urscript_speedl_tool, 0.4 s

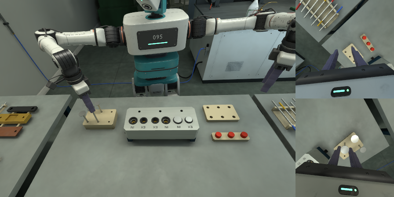R -315 498 455, 0 100 -1, -64 1 77, 35. L 497 437 486, 0 100 0, -56 0 -83, 55. Base. Camera 664, -5 71 71, 100 7 0

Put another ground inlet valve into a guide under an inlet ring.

speedl(in_tool([-0.077, -0.093, -0.164, 0.00, 0.00, 0.00]), a=5) # right
rq_move(206) # right
speedl(in_tool([0.000, 0.000, 0.000, 0.00, 0.00, 0.00]), a=5) # left
rq_move(145) # left
set_base([0.000, 0.000, 0.000])
